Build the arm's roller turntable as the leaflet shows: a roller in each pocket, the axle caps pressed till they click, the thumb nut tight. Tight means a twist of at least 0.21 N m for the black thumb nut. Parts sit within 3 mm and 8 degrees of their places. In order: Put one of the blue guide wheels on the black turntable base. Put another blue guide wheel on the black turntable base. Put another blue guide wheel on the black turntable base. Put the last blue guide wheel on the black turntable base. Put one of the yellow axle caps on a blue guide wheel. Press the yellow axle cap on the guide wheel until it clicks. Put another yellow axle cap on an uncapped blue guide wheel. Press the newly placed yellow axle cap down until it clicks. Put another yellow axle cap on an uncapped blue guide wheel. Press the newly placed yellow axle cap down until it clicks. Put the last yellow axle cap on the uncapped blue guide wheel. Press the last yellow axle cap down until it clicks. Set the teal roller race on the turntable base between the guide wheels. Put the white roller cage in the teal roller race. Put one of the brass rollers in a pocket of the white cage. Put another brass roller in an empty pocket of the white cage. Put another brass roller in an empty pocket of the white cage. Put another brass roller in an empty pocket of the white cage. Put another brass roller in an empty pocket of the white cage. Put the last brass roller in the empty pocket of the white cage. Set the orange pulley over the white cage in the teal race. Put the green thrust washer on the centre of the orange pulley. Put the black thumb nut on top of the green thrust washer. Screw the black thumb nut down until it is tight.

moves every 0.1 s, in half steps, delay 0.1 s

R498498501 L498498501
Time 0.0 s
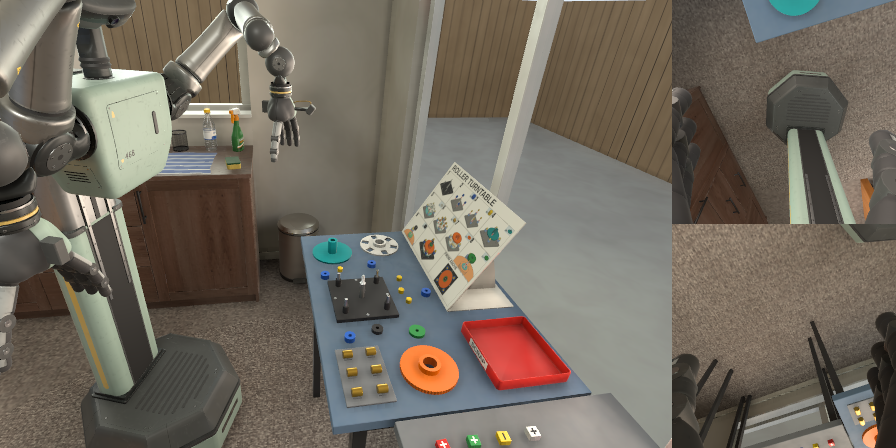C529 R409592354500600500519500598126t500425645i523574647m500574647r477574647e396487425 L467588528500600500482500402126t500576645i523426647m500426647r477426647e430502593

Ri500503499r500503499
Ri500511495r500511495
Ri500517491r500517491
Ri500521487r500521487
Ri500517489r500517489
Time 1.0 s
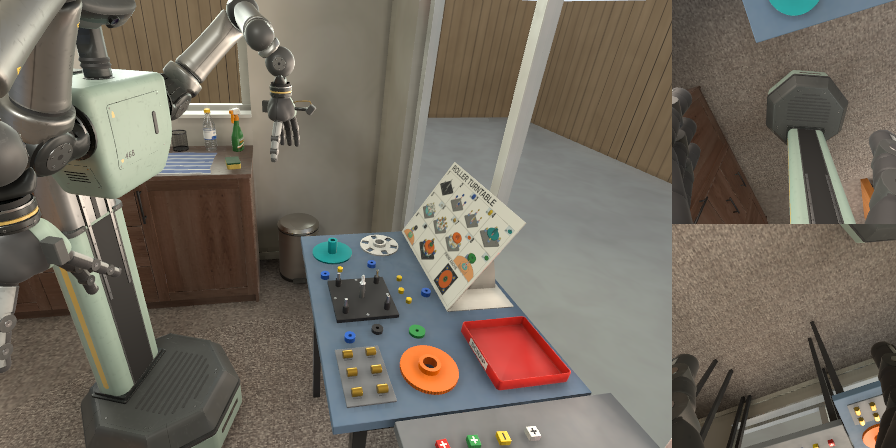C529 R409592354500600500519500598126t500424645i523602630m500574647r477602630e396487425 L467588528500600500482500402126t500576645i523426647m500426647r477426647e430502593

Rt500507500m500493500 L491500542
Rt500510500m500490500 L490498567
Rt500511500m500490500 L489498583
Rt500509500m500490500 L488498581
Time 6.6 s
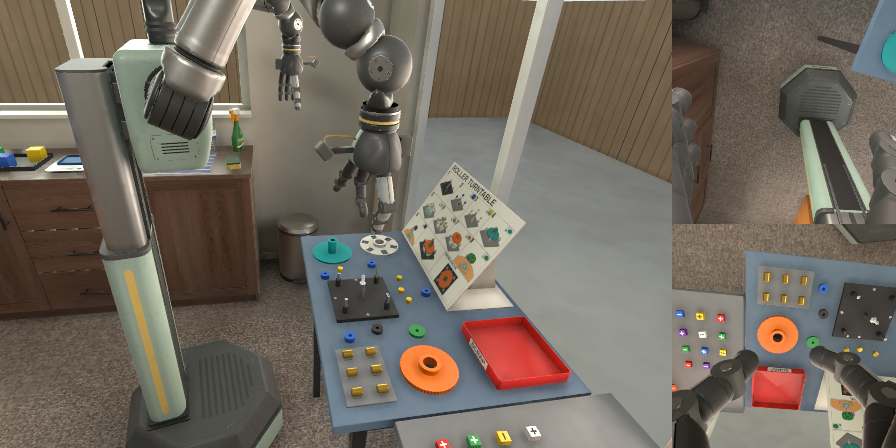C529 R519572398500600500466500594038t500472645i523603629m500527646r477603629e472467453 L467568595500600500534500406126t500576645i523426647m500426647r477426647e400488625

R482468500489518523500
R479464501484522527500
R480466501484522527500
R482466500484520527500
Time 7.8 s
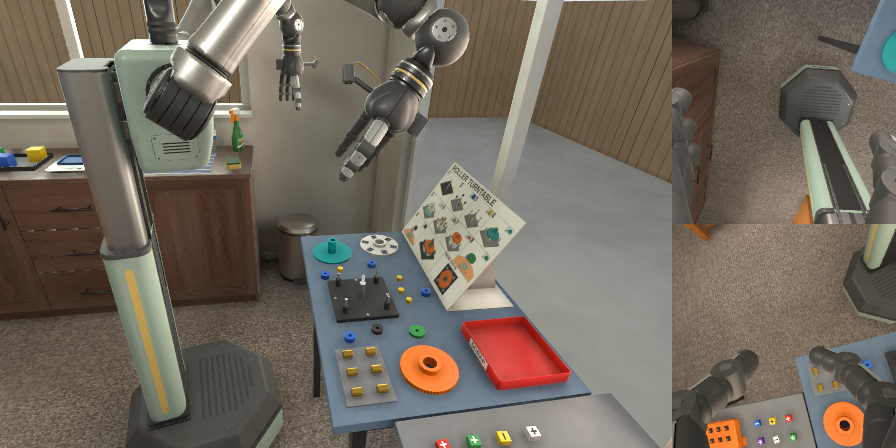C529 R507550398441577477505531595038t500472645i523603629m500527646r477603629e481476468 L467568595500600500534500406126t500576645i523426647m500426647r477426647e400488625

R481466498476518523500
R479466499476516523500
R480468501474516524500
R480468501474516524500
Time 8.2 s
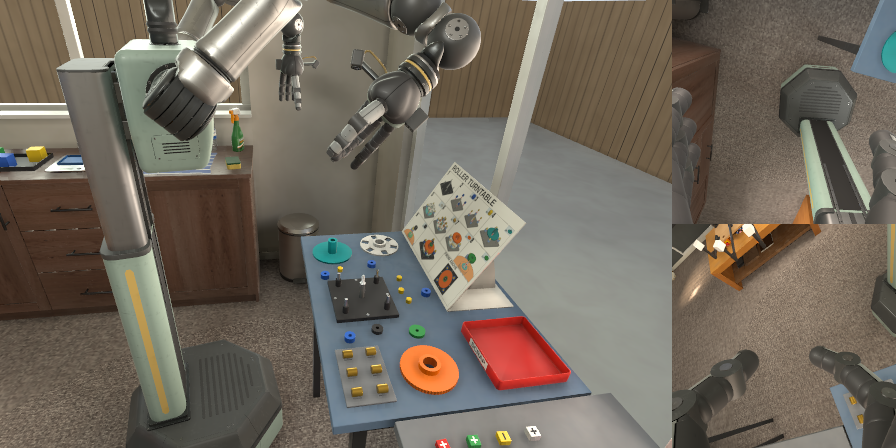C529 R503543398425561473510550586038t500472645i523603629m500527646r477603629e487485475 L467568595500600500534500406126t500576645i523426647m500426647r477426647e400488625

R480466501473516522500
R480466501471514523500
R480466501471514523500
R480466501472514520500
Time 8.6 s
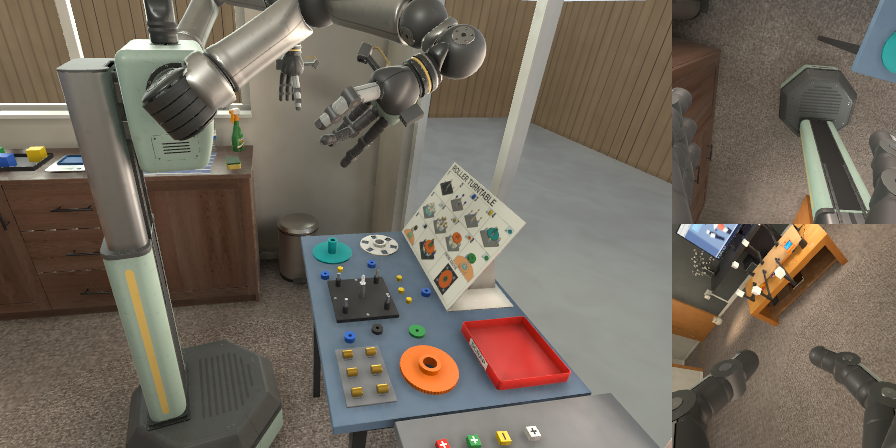C529 R499535398413541472509569572038t500472645i523603629m500527646r477603629e494498483 L467568595500600500534500406126t500576645i523426647m500426647r477426647e400488625

R480466501470512521500
R480464501470512521500
R480464501470512521500
R480464501469512519500
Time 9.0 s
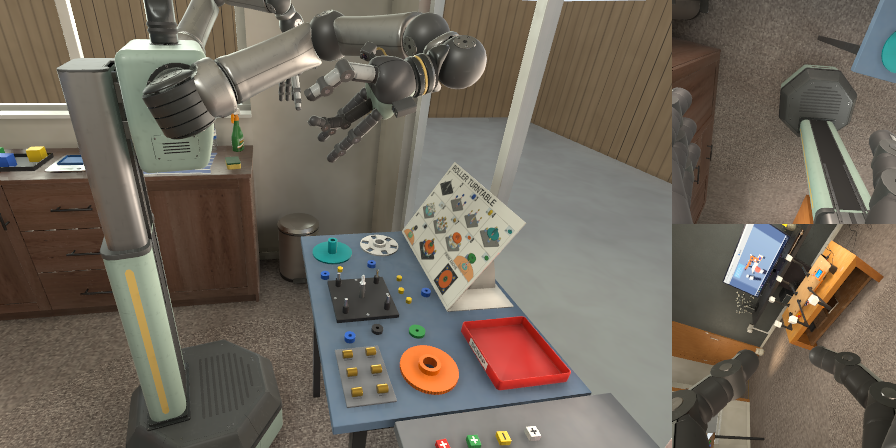C529 R495527399406521473504584554038t500472645i523603629m500527646r477603629e500515487 L467568595500600500534500406126t500576645i523426647m500426647r477426647e399488625

R481464502469512519500
R482462504467512520500e522588491
R482460504467512520500
R485460505468512517500
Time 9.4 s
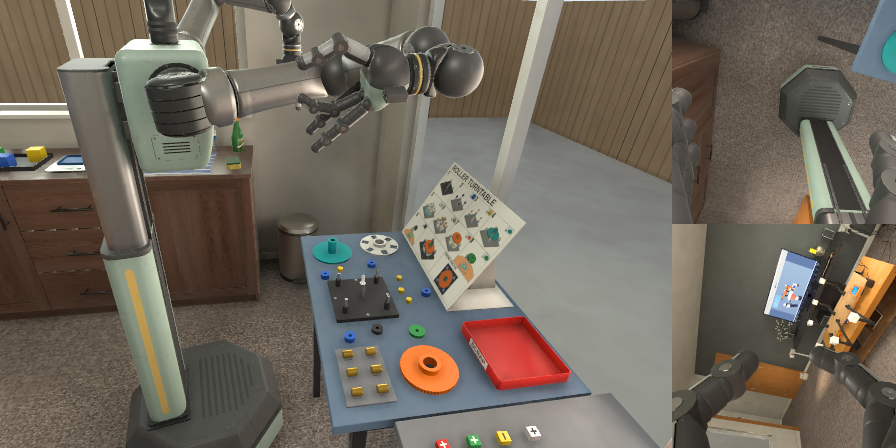C529 R492518400402502479495594532038t500472645i523603629m500527646r477603629e505534486 L467568595500600500534500406126t500576645i523426647m500426647r477426647e399488625

R486460507468512517500
R485460510468516517500
R488460512470518517500
R492460515469518515500
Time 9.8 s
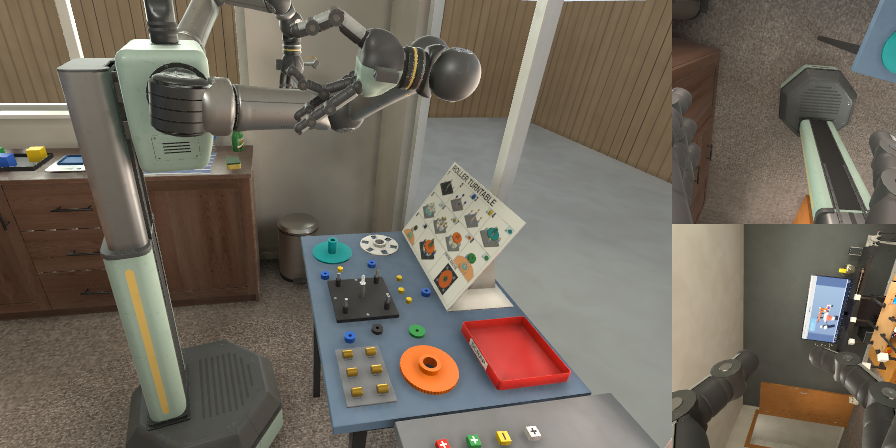C529 R489509403401487492486598511038t500472645i523603629m500527646r477603629e508552477 L467568595500600500534500406126t500576645i523426647m500426647r477426647e399488625

R493464519471520514500
R497468521471522514500e509540440
R501474524473524513500e506538439
R504482527475526512500e499552429
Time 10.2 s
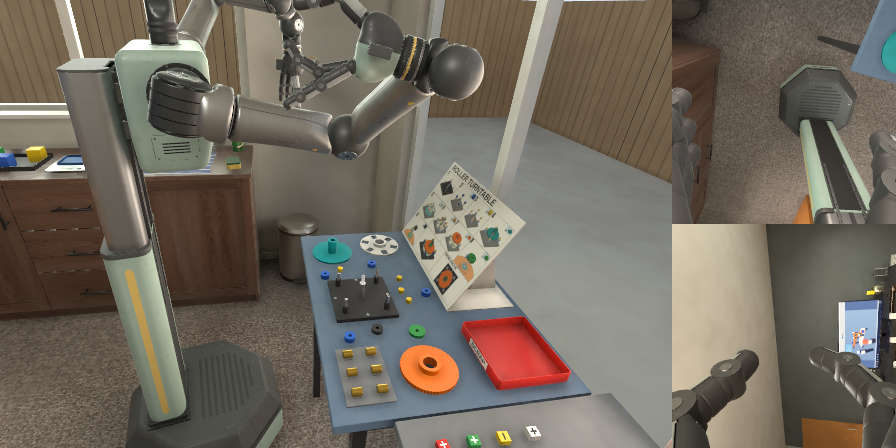C529 R489502409403477512476597493038t500472645i523603629m500527646r477603629e510562464 L467568595500600500534500406126t500576645i523426647m500426647r477426647e399488625

R506492531476528514500e491566422
R510504535477526516500e481574418
R514512538477526516500e472578414
R515524541475526517500e461578410
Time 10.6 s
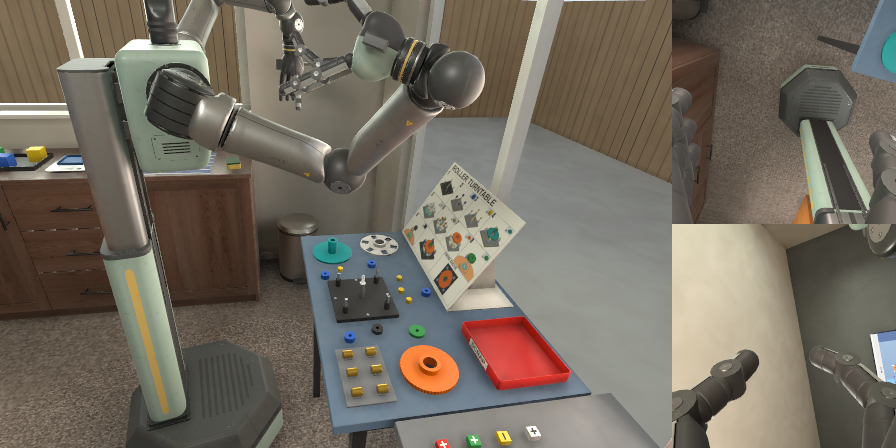C529 R492502417411471535463591481038t500472645i523603629m500527646r477603629e506578446 L467568595500600500534500406126t500576645i523426647m500426647r477426647e399488625

R519536544475526517500e450576404
R523548549476524518500e435576398
R525560552476522518500e423568391
R526572554476522518500e414554386
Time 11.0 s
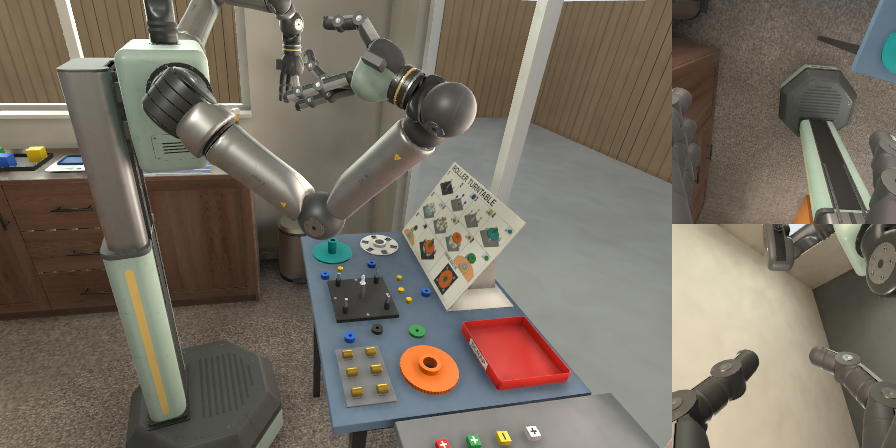C529 R498513428423468555447581473038t500472645i523603629m500527646r477603629e493594424 L467568595500600500534500406126t500576645i523426647m500426647r477426647e400488625

R529580555476520518500e412532382
R529586555476518518500e416508381
R527586551476518518500e427480384
R527588551477516516500e439452387
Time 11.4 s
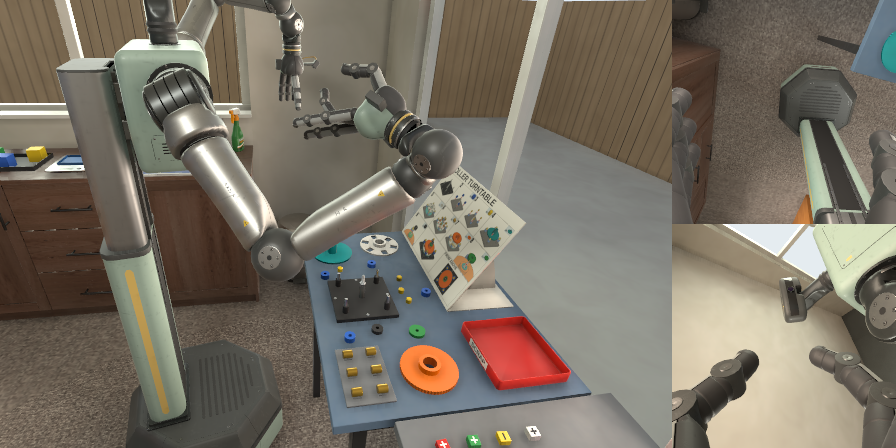C529 R505532440436469571433566468038t500472645i523603629m500527646r477603629e474597398 L467568595500600500534500406126t500576645i523426647m500426647r477426647e400488625

R526590550477514516500e457428396
R523584544478514515500e477414416
R522578541480512514500e497406435
R517564532484510512500e514420460
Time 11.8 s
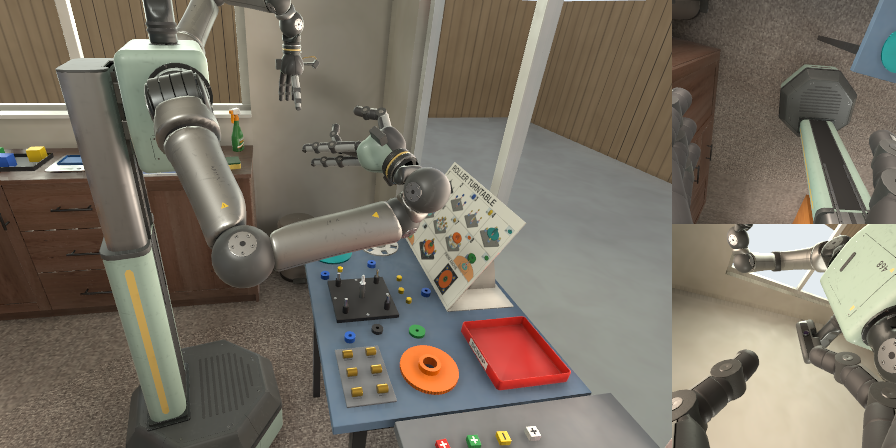C529 R511551451446474580422553465038t500472645i523603629m500527646r477603629e468580380 L467568595500600500534500406126t500576645i523426647m500426647r477426647e400488625

R510546522488508508500
R508532516491506504500e520452490
R506528517491504504500e522444491
R505530515491504504500e519438489
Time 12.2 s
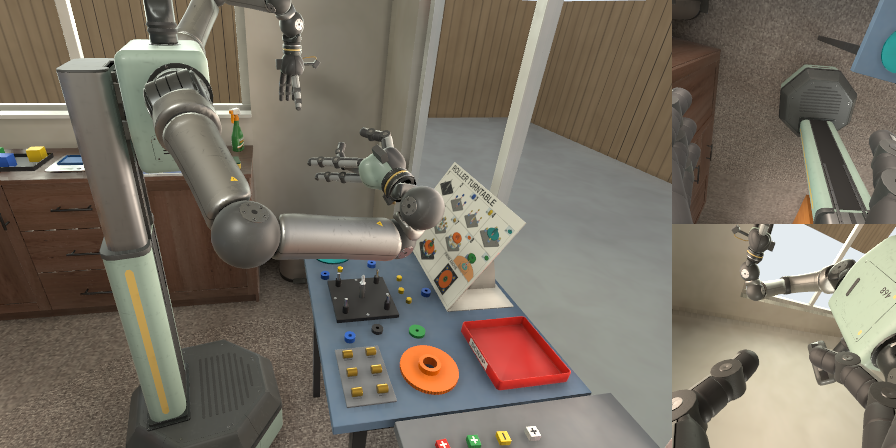C529 R514560455451477584418546465038t500472645i523603629m500527646r477603629e472568376 L467568595500600500534500406126t500576645i523426647m500426647r477426647e400488625

R506532513492506506500e515442490
R509536514490506507500e508446489
R510542515488506508500
R508546516488508508500
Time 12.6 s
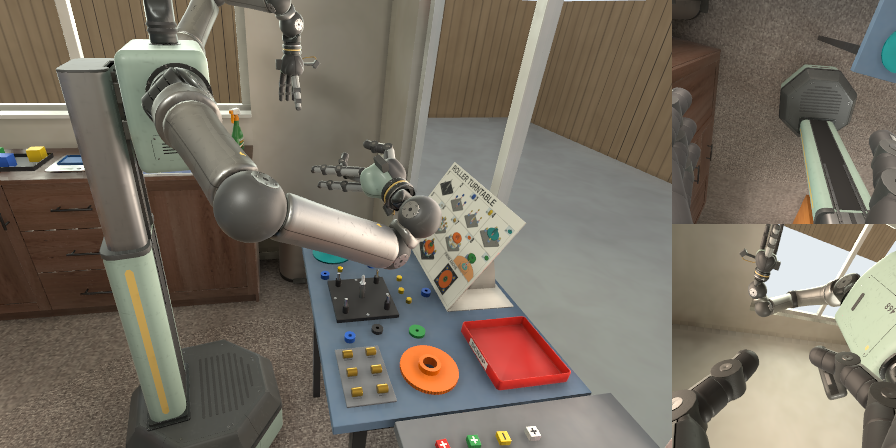C529 R516568458456480588415540466038t500472645i523603629m500527646r477603629e474556374 L467568595500600500534500406126t500576645i523426647m500426647r477426647e400488625

R510546515488508508500
R510550517486508509500e492476488
R514564520480510510500
R516578523475512512500
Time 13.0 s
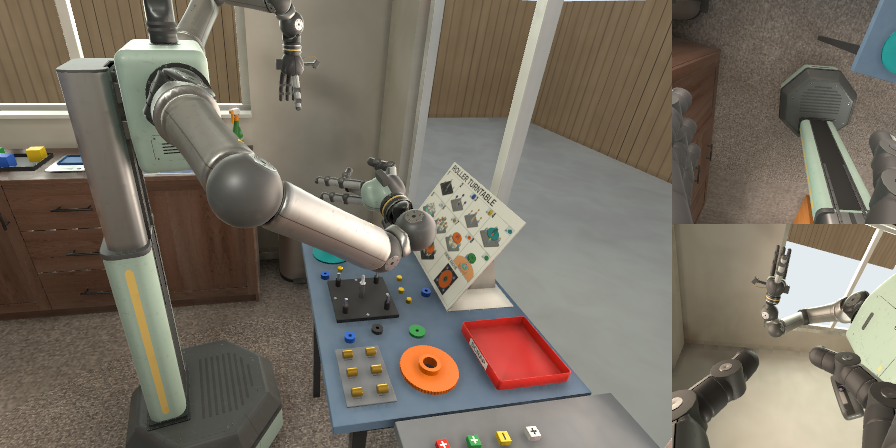C529 R520579463463487592410530468038t500472645i523603629m500527646r477603629e472550372 L467568595500600500534500406126t500576645i523426647m500426647r477426647e400488625

R518582520470514512500
R517580516468514511500
R510554511477510507500
R502520504488504503500
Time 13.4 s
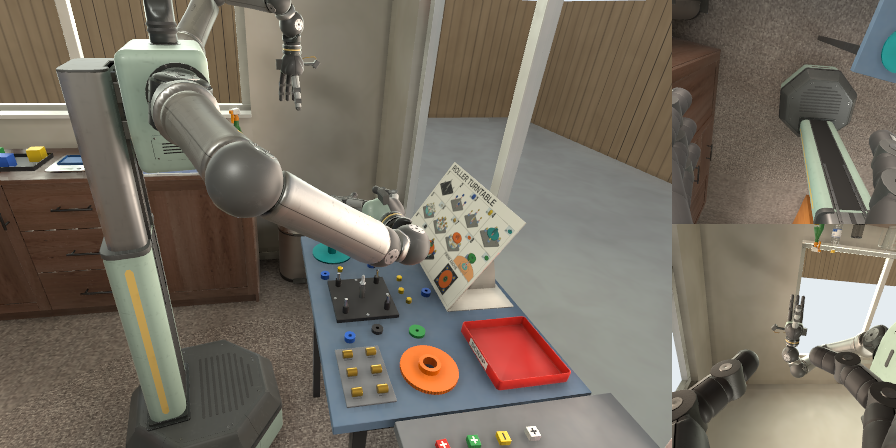C529 R524596467471502596406517472038t500472645i523603629m500527646r477603629e473547372 L467568595500600500534500406126t500576645i523426647m500426647r477426647e400488625

R498502501
hold
hold
hold
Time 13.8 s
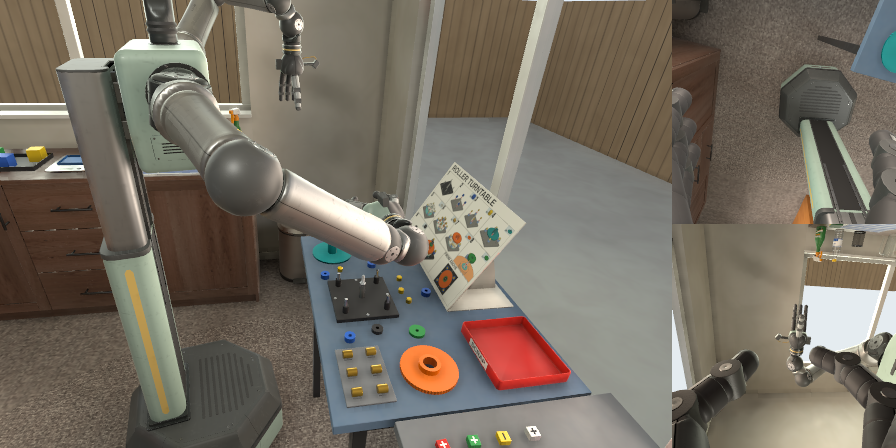C529 R524596467472503596405516472038t500472645i523603629m500527646r477603629e473547372 L467568595500600500534500406126t500576645i523426647m500426647r477426647e400488625

R499496503
hold
hold
hold
R504526505486506502500
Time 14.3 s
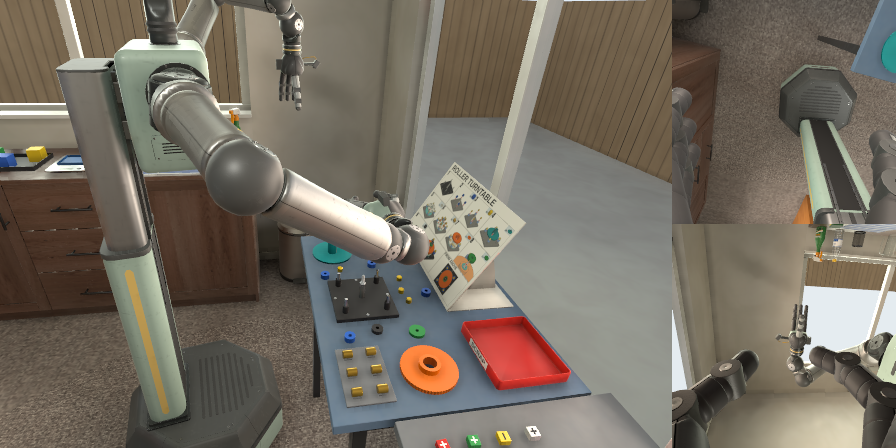C529 R524596467472503596405516472038t500472645i523603629m500527646r477603629e473547372 L467568595500600500534500406126t500576645i523426647m500426647r477426647e400488625

R509552505469510506500
R508556503463512507500
R505552497462512505500
R504544494461510503500
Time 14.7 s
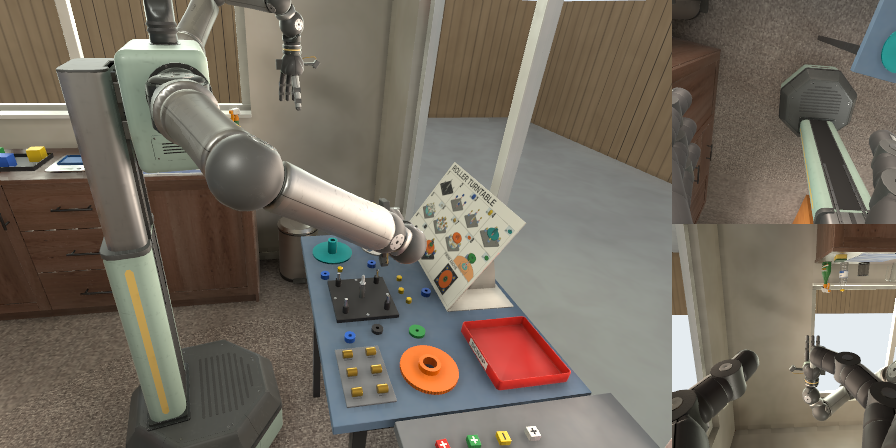C529 R526608467479525595403505477038t500472645i523603629m500527646r477603629e473545372 L467568595500600500534500406126t500576645i523426647m500426647r477426647e400488625

R503538492461510503500
R499534489461508501500
R500530487462508499500
R500526487462506499500
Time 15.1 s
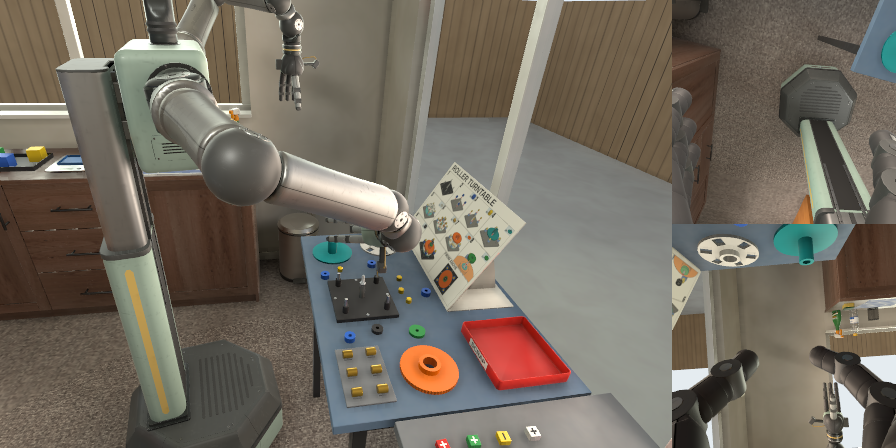C529 R527617465486551585401499484038t500472645i523603629m500527646r477603629e472543372 L467568595500600500534500406126t500576645i523426647m500426647r477426647e400488625

R500524487462506499500
R498520486462506499500
R498518486462506499500
R498518483462506499500
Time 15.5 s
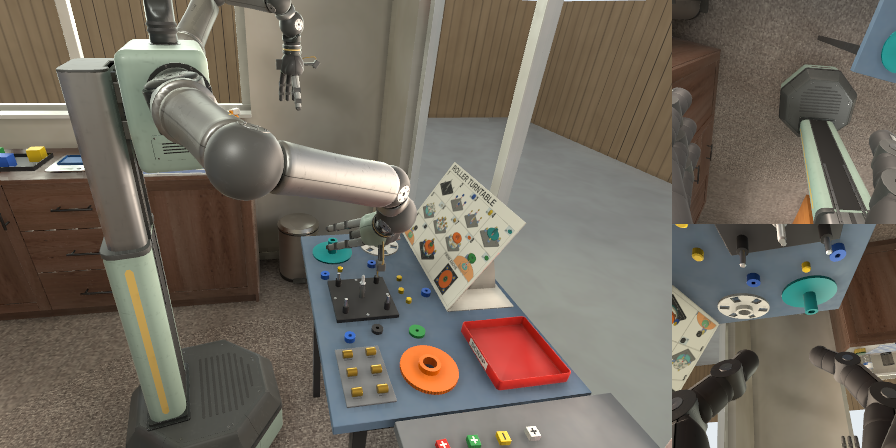C529 R528623461490573568401496489038t500472645i523603629m500527646r477603629e474541373 L467568595500600500534500406126t500576645i523426647m500426647r477426647e400488625

R497518484461506497500
R497516484461506497500
R496514482461504497500
R496514482461504497500
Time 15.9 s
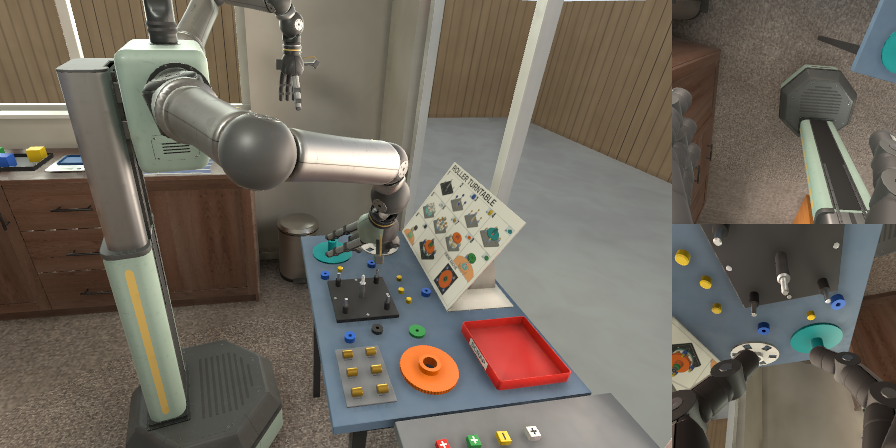C529 R528627456494590544400496495038t500472645i523603629m500527646r477603629e479538376 L467568595500600500534500406126t500576645i523426647m500426647r477426647e400488625

R496514482462504496500e539476535
R496512482462504496500e542476537
R495512480462504496500e544480541
R495514480462504496500
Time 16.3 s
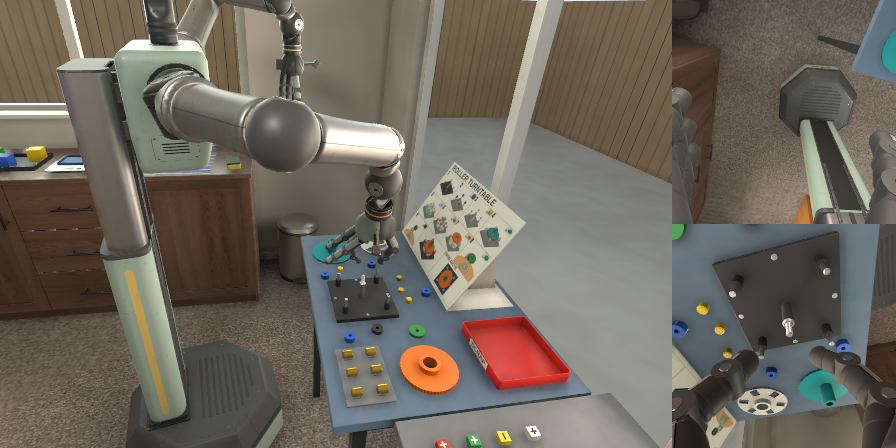C529 R527631451498598517400498499038t500472645i523603629m500527646r477603629e487534383 L467568595500600500534500406126t500576645i523426647m500426647r477426647e400487625

R496514482463504498500
R496506491477502498500
R496500497
hold
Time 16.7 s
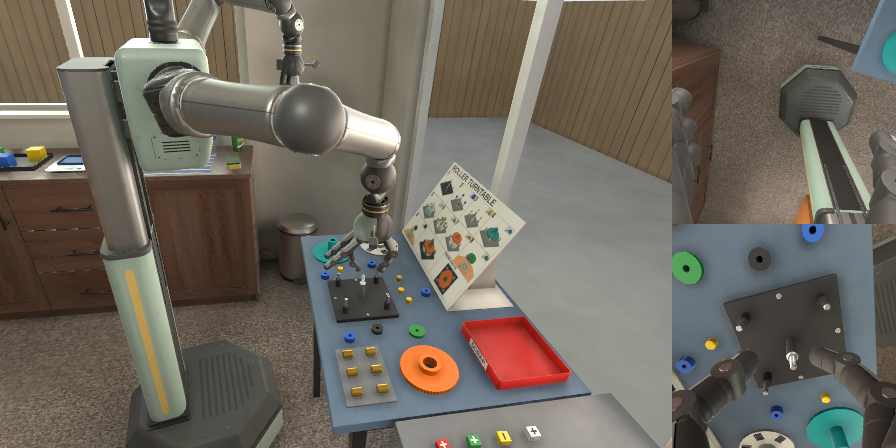C529 R527633448500600500400500500038t500472645i523603629m500527646r477603629e493532390 L468568595500600500534500406126t500576645i523426647m500426647r477426647e400487625

hold
hold
hold
R498502501
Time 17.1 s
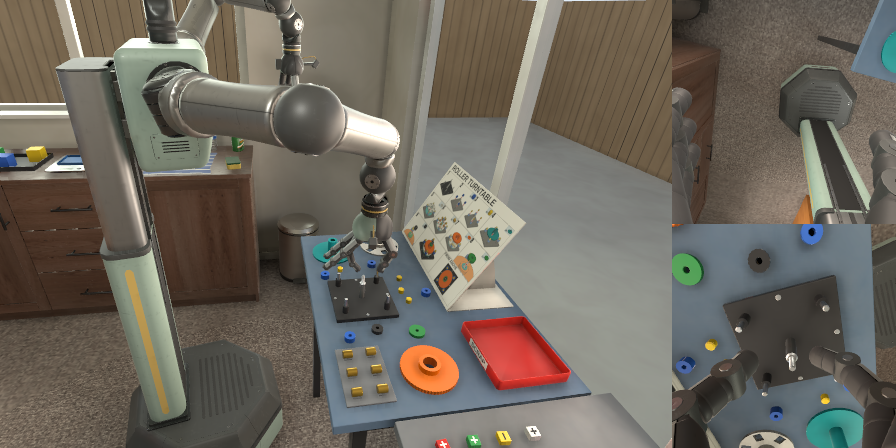C529 R527633448500600500400500500038t500472645i523603629m500527646r477603629e493532390 L467568595500600500534500406126t500576645i523426647m500426647r477426647e400487625

hold
hold
hold
R494526492
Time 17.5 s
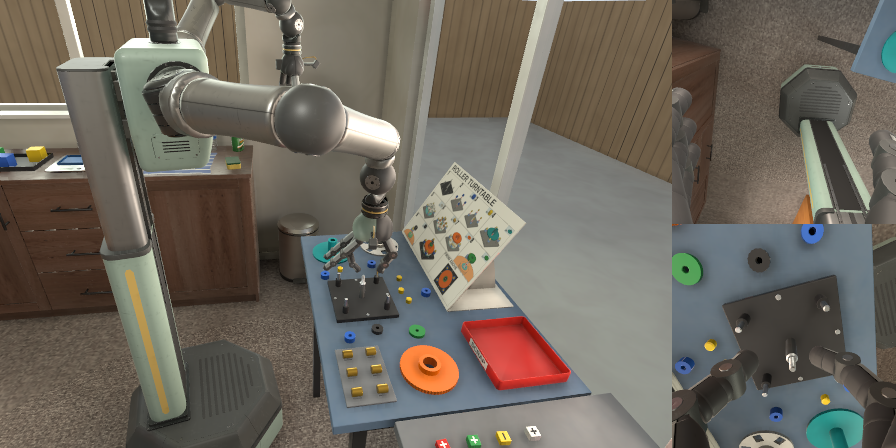C529 R527633448500600500400500500038t500472645i523603629m500527646r477603629e493532390 L467568595500600500534500406126t500576645i523426647m500426647r477426647e400487625

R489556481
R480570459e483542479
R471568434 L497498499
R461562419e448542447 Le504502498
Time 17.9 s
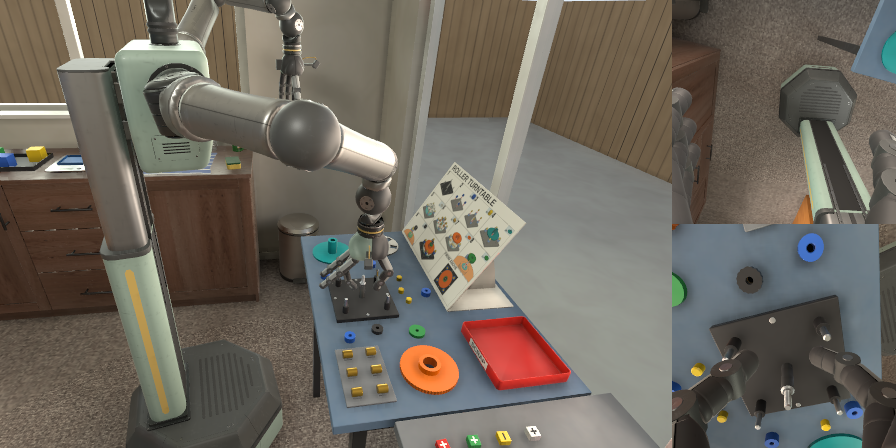C529 R523648439500600500400500500038t500472645i523603629m500527646r477603629e489540385 L467568595499600500534500406126t500576645i523426647m500426647r477426647e399488625

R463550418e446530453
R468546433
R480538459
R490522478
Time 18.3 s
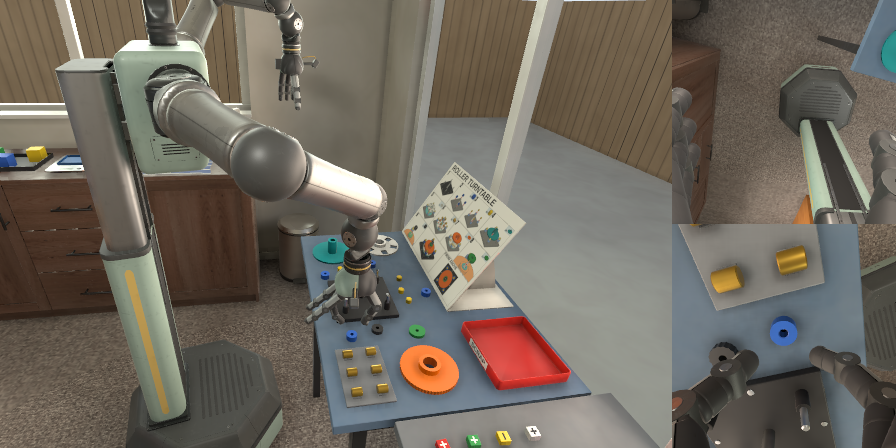C529 R517658425500600501400500500038t500472645i523603629m500527646r477603629e480545377 L467568594500600500534500406126t500576645i523426647m500426647r477426647e399488625

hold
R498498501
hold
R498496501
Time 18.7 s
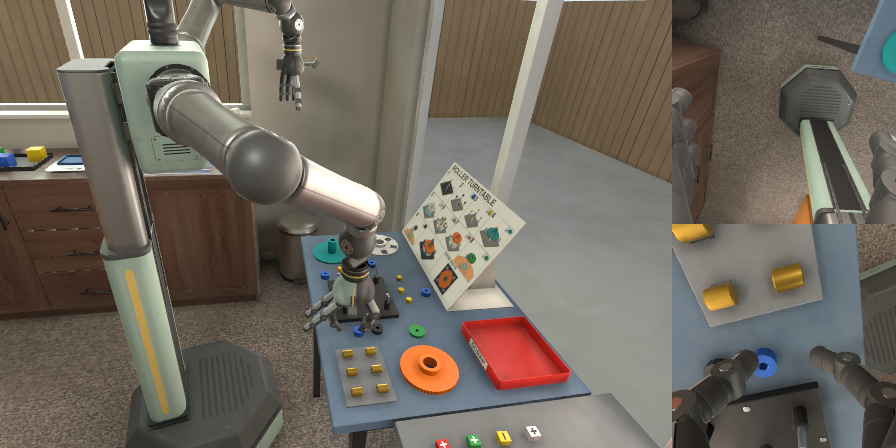C529 R517659424500600500400500500038t500472645i523603629m500527646r477603629e479545376 L467568595500600500534500406126t500576645i523426647m500426647r477426647e400488625

R500482504498492501500
R503470507498484501500
R506476508500474500500
R504490509500466500500
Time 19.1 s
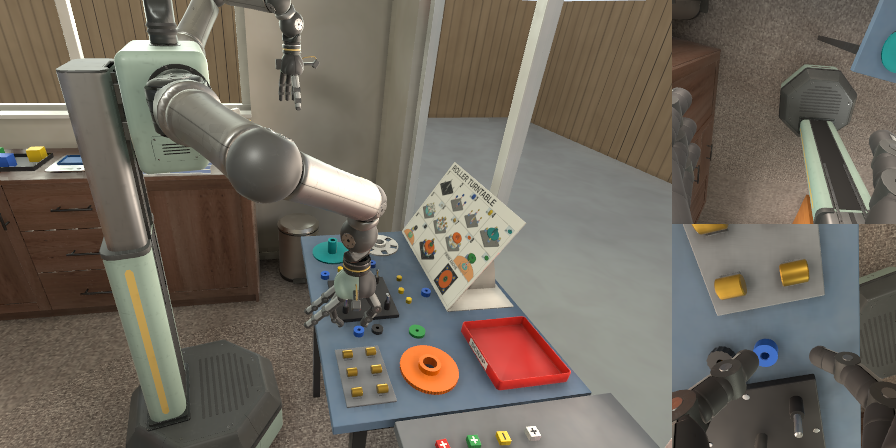C529 R518655425500600500401500489038t500472645i523603629m500527646r477603629e479544376 L467568595500600500534500406126t500576645i523426647m500426647r477426647e400488625

R507496510500464500500
R508500512500464500500
R508502512500464500500
R507502510500464500500
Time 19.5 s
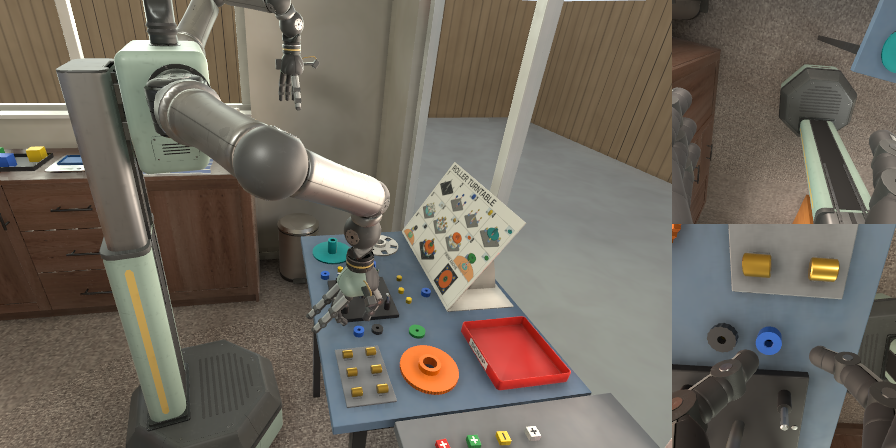C529 R520655428500600500408500462038t500472645i523603629m500527646r477603629e482544378 L467568595500600500534500406126t500576645i523426647m500426647r477426647e400488625

R507504510500464500500
R507506510500466500500
R504514509500472500500
R503518505500480500500
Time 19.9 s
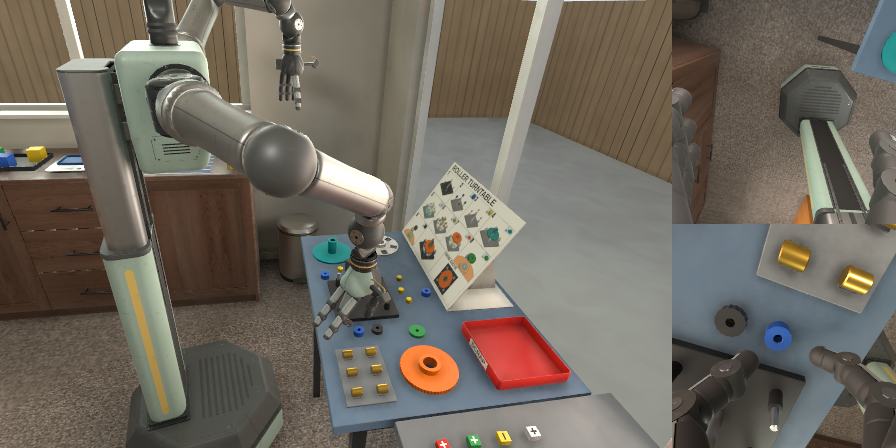C529 R522657430500600500420500440038t500472645i523603629m500527646r477603629e485544381 L467568595500600500534500406126t500576645i523426647m500426647r477426647e400488625

R501512502500490500500
R498502501
hold
hold
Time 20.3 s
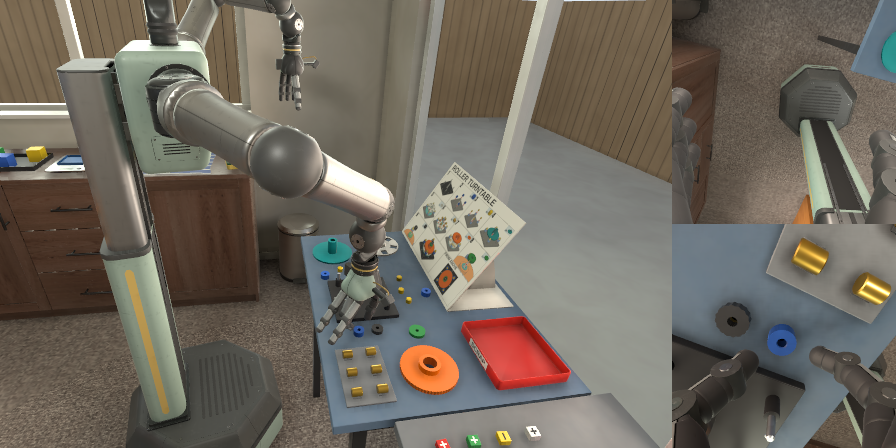C529 R522659430500600500423499436038t500472645i523603629m500527646r477603629e486545381 L467568595500600500534500406126t500576645i523426647m500426647r477426647e399488625

R498500501
R498504501
R498506501
R498508501
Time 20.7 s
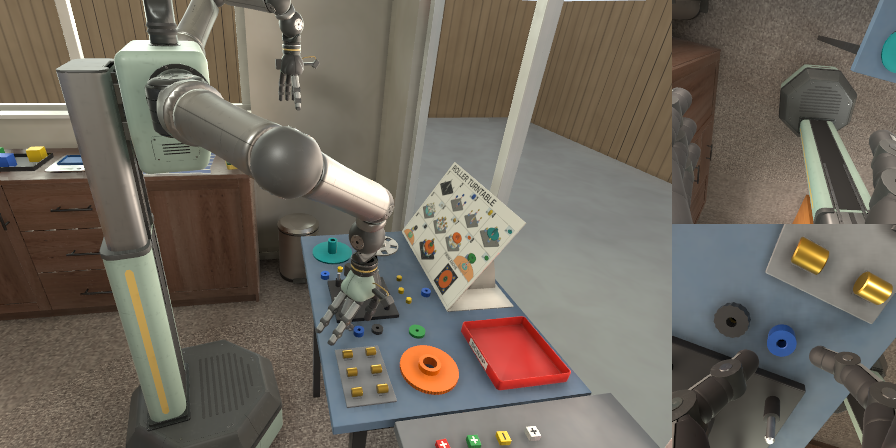C529 R522660430500600500423500436038t500472645i523603629m500527646r477603629e486545382 L467568595500600500534500406126t500576645i523426647m500426647r477426647e400488625

R498508501
R497508499
R497508499
R498508501
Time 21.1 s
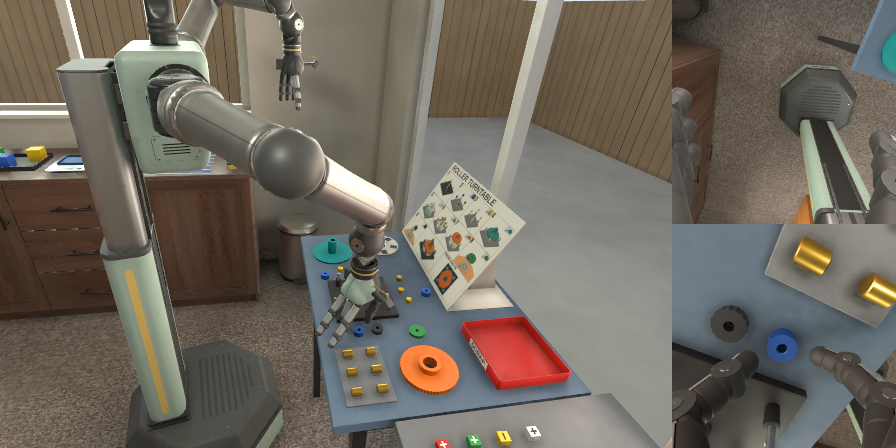C529 R522662430500600500423499437038t500472645i523603629m500527646r477603629e487546382 L467568595500600500534500406126t500576645i523426647m500426647r477426647e400488625

R498508501
R498508501
R497508499
R497508499
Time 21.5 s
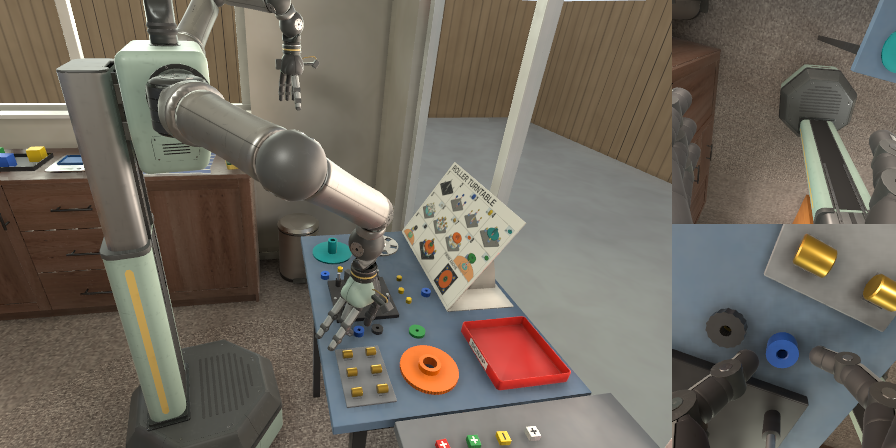C529 R522665430499600500423499437038t500472645i523603629m500527646r477603629e488547383 L467568595500600500534500406126t500576645i523426647m500426647r477426647e400488625

R498508501
R498508501
R498508501
R498508501
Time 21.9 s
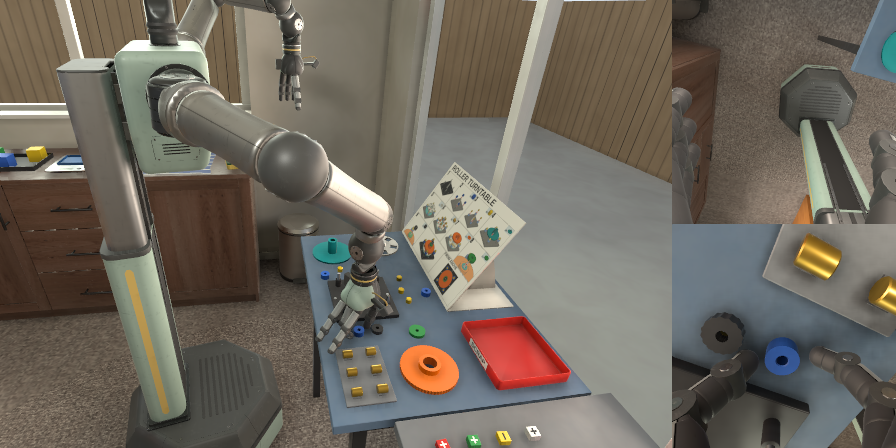C529 R522667430500600500423500437037t500472645i523603629m500527646r477603629e488547384 L467568595500600500534500406126t500576645i523426647m500426647r477426647e400488625

R497498499
hold
hold
R498498501
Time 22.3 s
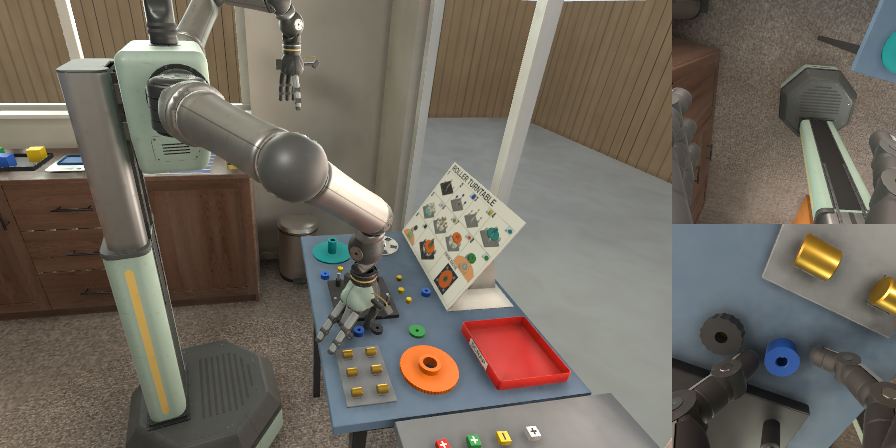C529 R522667430500600500423500437038t500472645i523603629m500527646r477603629e488547384 L467568595500600500534500406126t500576645i523426647m500426647r477426647e400488625

Rt500499500
hold
Rt500501500m500499500
Rt500505500m500495500
R497498499500498500500t500508500m500492500
Rt500511500m500490500e496508497
Rt500502499i500499500m500497499r500499500
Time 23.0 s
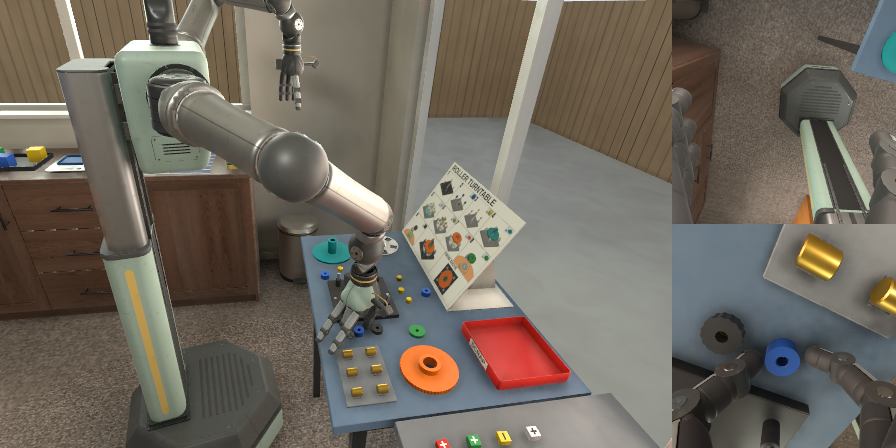C529 R522667430500600500423500436025t500478645i523603629m500521646r477603629e488548383 L467568595500600500534500406126t500576645i523426647m500426647r477426647e399488625

Rt500505499i500496503m500493498r500496503
Ri500494505m500492497r500494505
Rt500505499i500494505r500494505
Ri500494505m500493498r500494505
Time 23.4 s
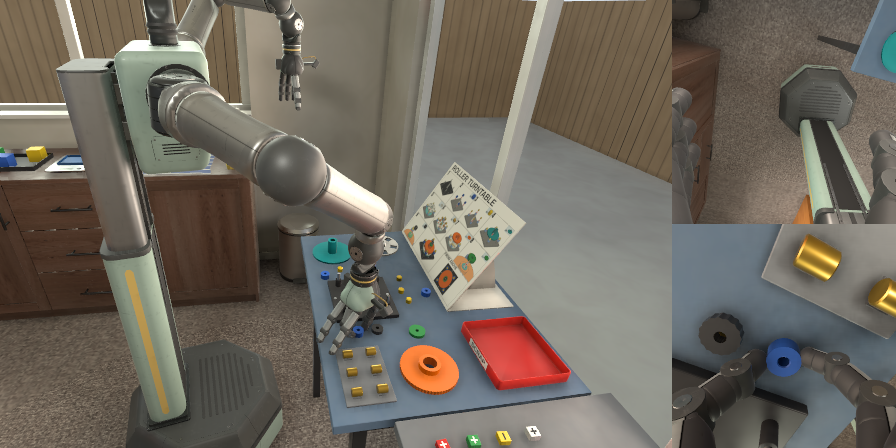C529 R522667430500600500423500436022t500479644i523597633m500519646r477597633e487548383 L467568595500600500534500406126t500576645i523426647m500426647r477426647e400488625

R500494500i500494505r500494505
R499484503499502498500i500493505r500493505
R492464515499506498500
R483446528500510500500i500498502r500498502
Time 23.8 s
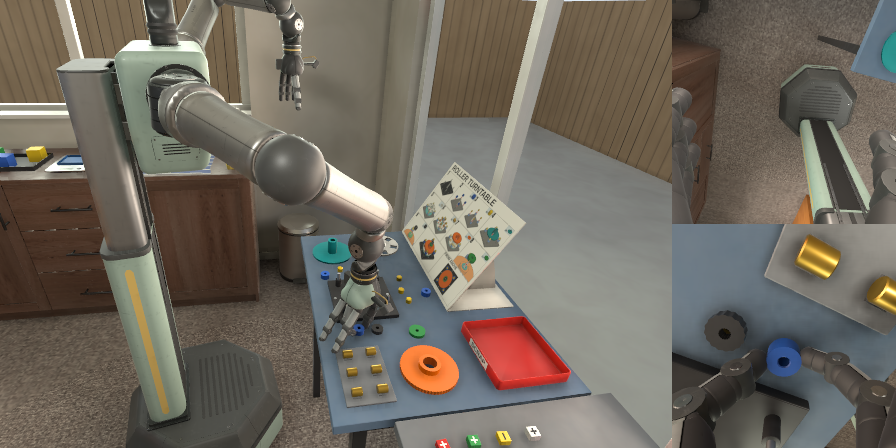C529 R522663431500600500422500437022t500479645i523590639m500519646r477590639e487547382 L467568595500600500534500406126t500576645i523426647m500426647r477426647e400488625

R472438549500514500500i500497501r500497501
R466438563500518500500
R469460559500518500500
R476484543500514500500i500495503r500495503
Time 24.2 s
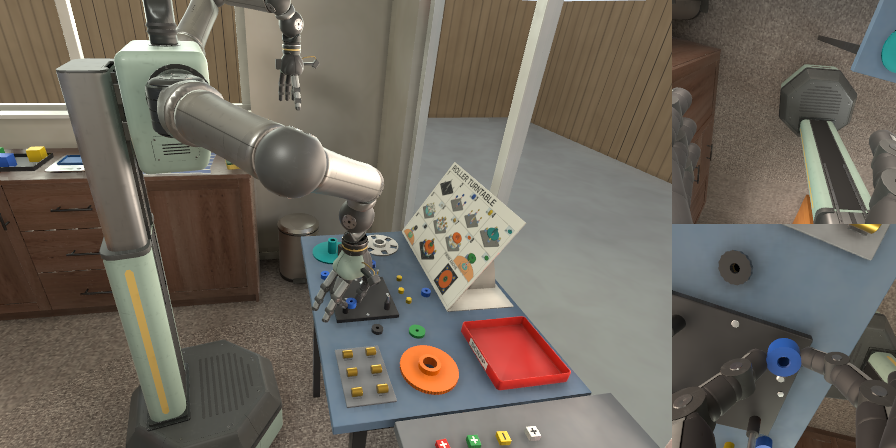C529 R515651443501600500415500447022t500479645i523587640m500519646r477587640e488545384 L467568595500600500534500406126t500576645i523426647m500426647r477426647e400488625

R487496524
R495500507
hold
hold
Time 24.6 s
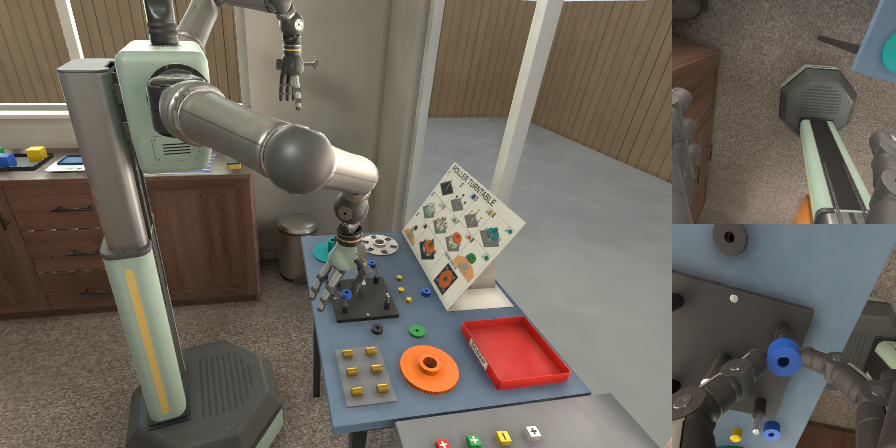C529 R514651446500600500413500450022t500479645i523582643m500519646r477582643e490545385 L467568595500600500534500406126t500576645i523426647m500426647r477426647e400488625

Rt500506498i500500499m500491498r500500499
R498502501t500511496i500501499m500484494r500501499
R499506503t500514495i500499500m500480492r500499500
R499508503i500498501m500480492r500498501
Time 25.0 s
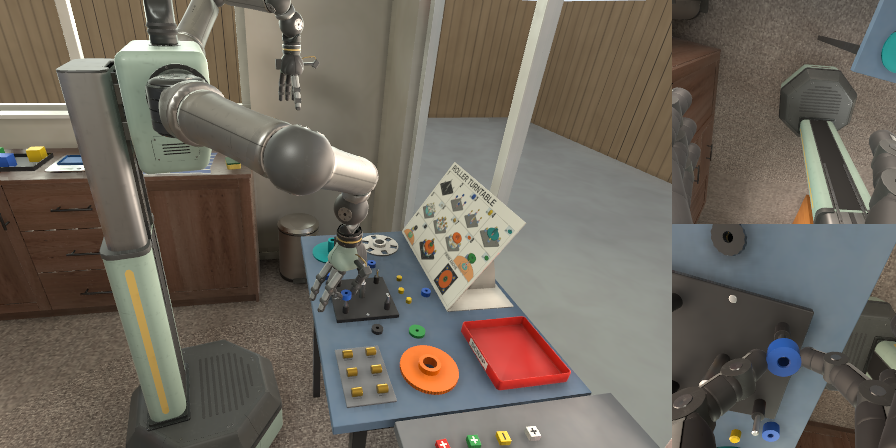C529 R514652446500600500413500450020t500480644i523582643m500518646r477582643e490545386 L467568595500600500534500406126t500576645i523426647m500426647r477426647e400488625

R498508501t500514495i500497502m500479492r500497502
R497510499i500497502r500497502
R497510499i500497501r500497501
R498508501
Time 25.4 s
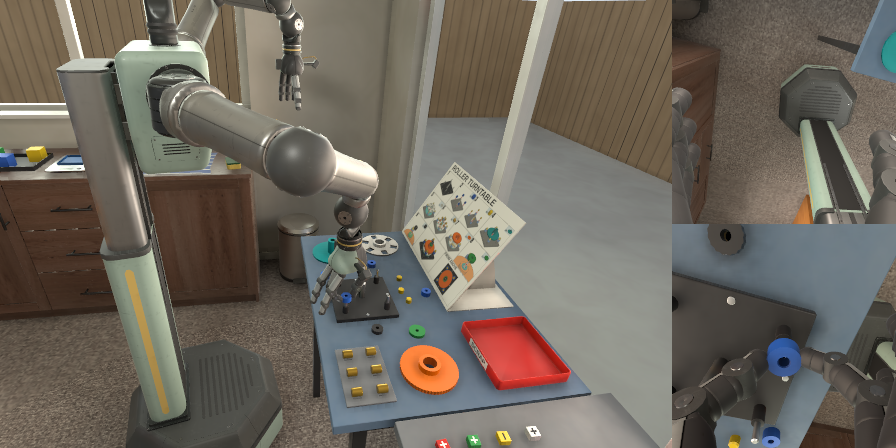C529 R514654446500600500413500450020t500480644i523579645m500518646r477579645e491546386 L467568595500600500534500406126t500576645i523426647m500426647r477426647e400488625

R498508501
R497510499
R497510499
R498508501
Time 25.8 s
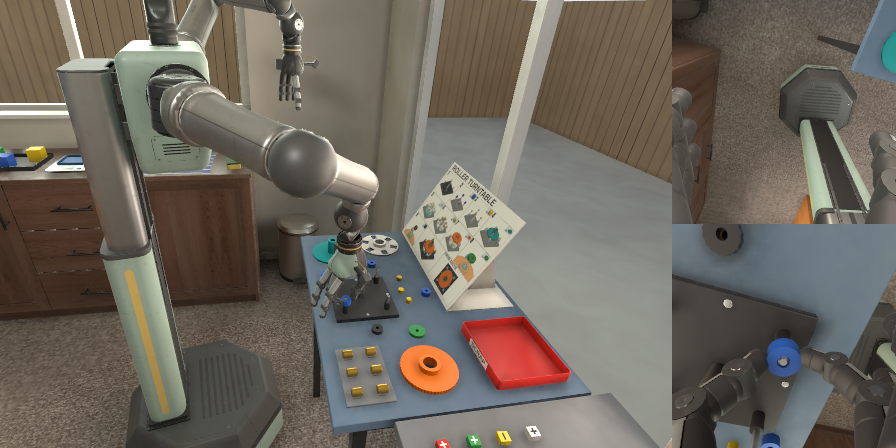C529 R514657446500600500413500450020t500480644i523578645m500518646r477578645e491547387 L467568595500600500534500406126t500576645i523426647m500426647r477426647e400488625

R498508501
hold
hold
hold
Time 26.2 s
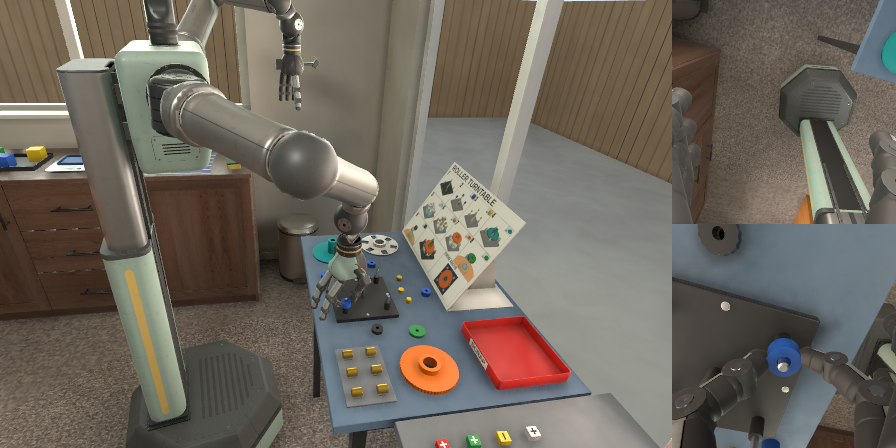C529 R514658446500600500413500450020t500480644i523578645m500518646r477578645e491548387 L467568595500600500534500406126t500576645i523426647m500426647r477426647e399488625

Rt500507498m500489497
Rt500501500m500499500
Rt500499500m500501500
hold
Rt500499499m500500499
